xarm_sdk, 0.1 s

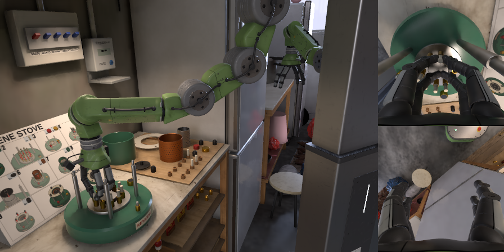R 465 -296 270, 0 0 -100, 0 100 0, 126, tips 18 -74 147, 18 74 147, -18 74 147, -18 -74 147. L 179 697 95, 0 0 -100, 88 48 0, 3, tips 18 8 146, 18 -11 147, -18 -5 145, -18 5 145. Base. Camera -591 726 542, 87 -37 -33, -41 -91 -4
right.set_servo_cartesian([465.1, -295.9, 270.3, 180.0, -0.1, -180.0])
right.set_gripper_position(850)
right.move_thumb(18.4, -73.8, 146.7)
right.move_index(18.4, 73.6, 146.7)
right.move_middle(-18.4, 73.6, 146.7)
right.move_ring(-18.4, -73.7, 146.7)
left.set_servo_cartesian([178.8, 696.8, 95.2, -179.9, -0.3, 118.9])
left.set_gripper_position(19)
left.move_thumb(18.2, 7.9, 145.9)
left.move_index(18.4, -11.0, 146.5)
left.move_middle(-18.4, -4.7, 145.0)
left.move_ring(-18.4, 5.0, 144.8)
base.move(0.0, 0.0, 0.0)

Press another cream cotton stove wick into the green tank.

right.set_servo_cartesian([465.4, -295.8, 270.3, 180.1, -0.1, -180.0])
left.set_servo_cartesian([178.8, 695.0, 86.0, -179.7, 0.1, 118.8])
left.set_gripper_position(0)
left.move_thumb(18.3, -15.3, 132.6)
left.move_index(18.4, 23.4, 125.5)
left.move_middle(-18.4, 25.1, 125.1)
left.move_ring(-18.4, -23.8, 125.9)
base.move(-0.1, 0.0, 0.0)
